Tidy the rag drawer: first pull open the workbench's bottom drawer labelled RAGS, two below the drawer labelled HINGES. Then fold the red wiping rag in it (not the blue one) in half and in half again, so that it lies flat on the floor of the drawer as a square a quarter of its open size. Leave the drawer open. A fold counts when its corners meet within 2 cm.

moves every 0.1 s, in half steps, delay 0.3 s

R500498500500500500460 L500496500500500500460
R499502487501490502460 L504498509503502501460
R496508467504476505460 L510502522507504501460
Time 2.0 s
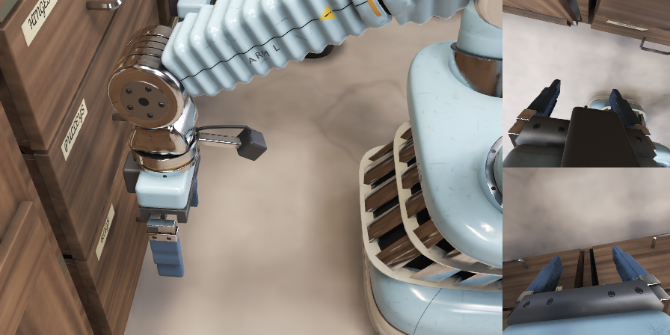C544 R473657486500600500491500400094e540553486 L476635360500600500509500600094e548541352

R493516440510458509460 L518506540515506500460
R489522415515442513466 L522508556522508501460
R486528399517430514500 L528512569527510501500
R486528393517426514500 L533512580529512502500
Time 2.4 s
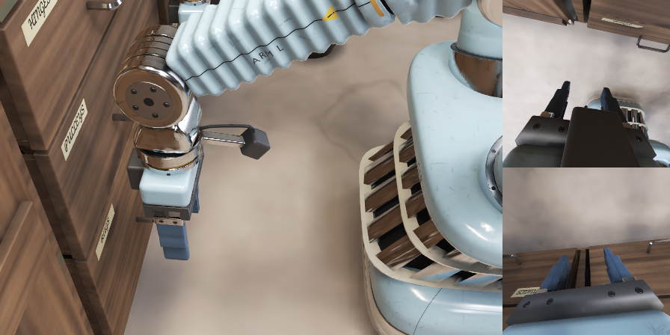C544 R473659482498600502502502400057e539553485 L478636363500600503511497599053e549541352

R486530393517426514500 L533512580529512501500
R485528391515424515500 L529510572527512501500
R483528392515424515500 L522508556522510501500
R484528389516426517500 L516504541516506502500
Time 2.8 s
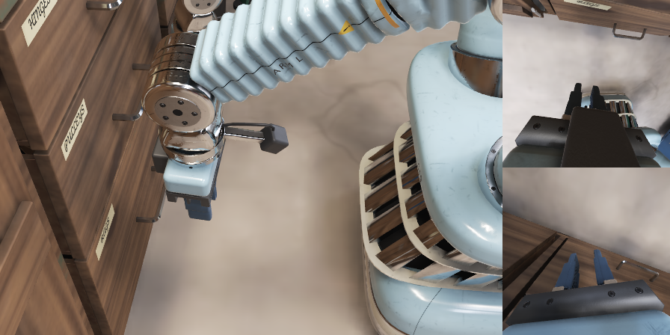C544 R470665462486598510548516413030e538555473 L483639377500598522518479596020e551540350

R484528389516428517500 L511500526509504500500
R486528393515428515500
R487522412514440511500
R492516432511454510500
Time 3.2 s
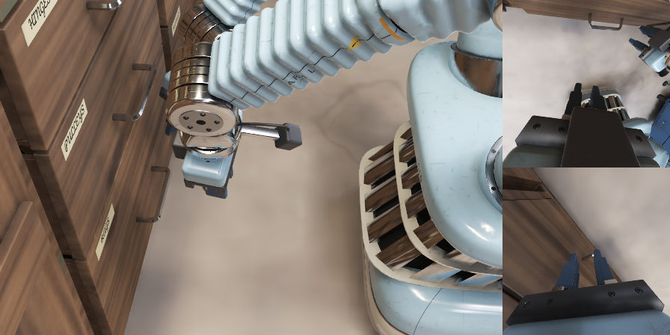C544 R466671439470595510582531452030e537560459 L487641387501594535524466591020e551541348

R495506459505472507500
R498500481
hold
R501498502 L501498502
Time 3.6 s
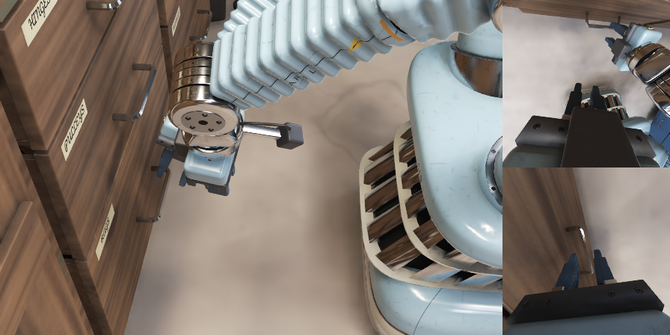C544 R464676422460592505591540490030e538566448 L488641388501593536524465591020e551541348

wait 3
R501494502 L503494501
R502494504
hold
R501496502
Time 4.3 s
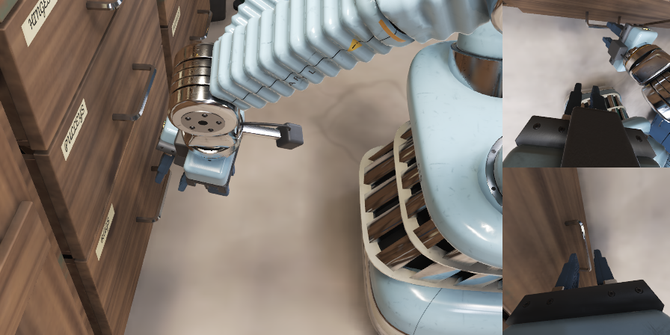C544 R463676421460591503591540492030e537566447 L488641388501593536524465591020e551541348

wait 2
R493512499
R487530499
R485540500
R485536500
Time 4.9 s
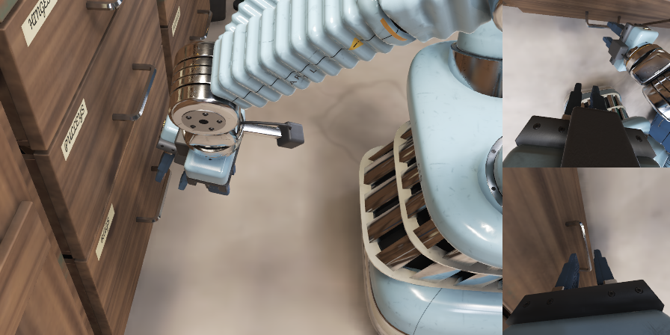C544 R463676422460591504591540492030e538566447 L488640388501593536524465591020e551541348

R485532500
R487526501501500502470
R492514501
R496504500
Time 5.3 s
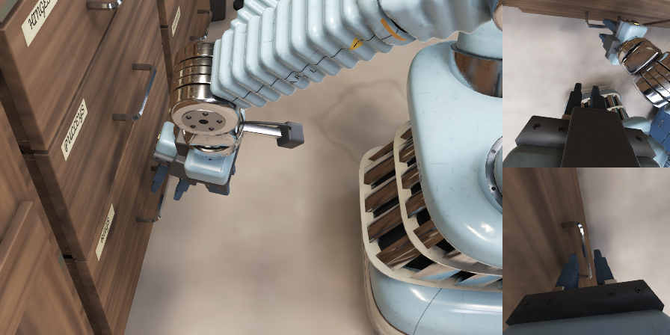C544 R460683421460592504591540492030e534573446 L488640388501593536524465591020e551541348

R498500501 L501496502
R500502500
R498504501
R500504500
